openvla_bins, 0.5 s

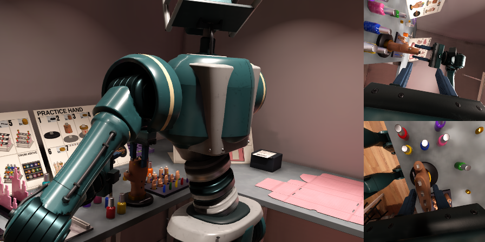R -151 144 1258, -8 98 18, -80 -17 57, 40. L -196 133 1088, 26 -16 95, 7 -98 -18, 56. Base. Camera 527, 7 -98 -18

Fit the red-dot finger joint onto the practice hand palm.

128 122 127 128 128 128 93 128 128 128 128 128 128 130 128 128 128
